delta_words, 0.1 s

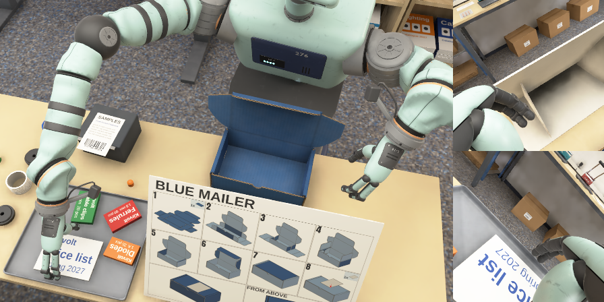R -337 907 319, 3 100 -2, -20 -2 -98, 81, tips 13 -18 99, 18 96 100, 4 97 102. L 242 682 393, -31 90 30, 25 -23 94, 47, tips 13 -9 104, 17 -69 106, 3 -69 105. Base. Camera 1717, 1 84 54, 100 -2 0

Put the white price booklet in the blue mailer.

R right 0 tipaway 0t500500500i500500500m500500500 L right 0 open 1t500500500i500500500m500500500 B500500500
